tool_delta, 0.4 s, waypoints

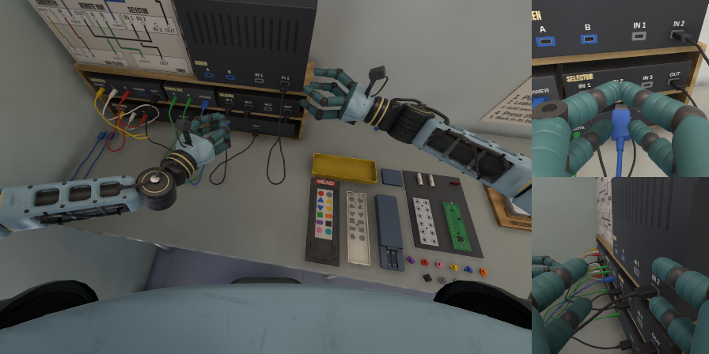R 106 334 424, -90 -5 44, 44 0 90, 49, tips 19 -33 131, 19 33 131, -19 33 131, -19 -33 131. L -114 406 383, 42 14 90, 90 0 -43, 0, tips 19 4 129, 19 -5 130, -19 -13 131, -19 14 131. Base. Head 0 60. Camera 1415, 0 87 49, 100 0 0

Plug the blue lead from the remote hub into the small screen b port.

R500500500500500500501t500500500i500499500m500500500r500500500 L555475556530483494501t500481489i500530478m500536476r500465478 B500500500
